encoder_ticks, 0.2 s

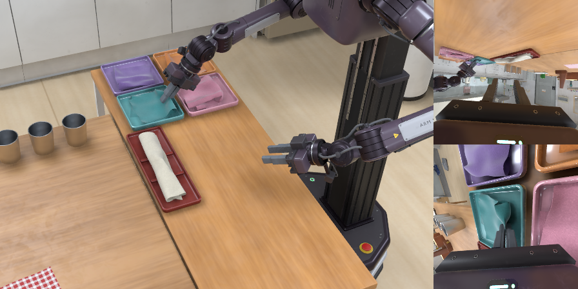R joints -16 16 -3 98 -8 -44 -70, 491 -278 27, 61 -3 -79, -79 0 -61, 2. L joints -45 51 6 118 -24 13 27, 377 206 156, 61 -68 -41, 75 66 0, 34. Torso joints 790. Base. Camera 1067 1300 1339, -33 -67 -67, -91 42 3
1871,2230,2018,3166,1958,1549,1248,2,1542,2631,2111,3385,1780,2201,2360,34,790,0,0,2048

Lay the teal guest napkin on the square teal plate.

1870,2228,2024,3167,1948,1549,1253,22,1541,2631,2111,3385,1780,2201,2360,34,790,0,0,2048
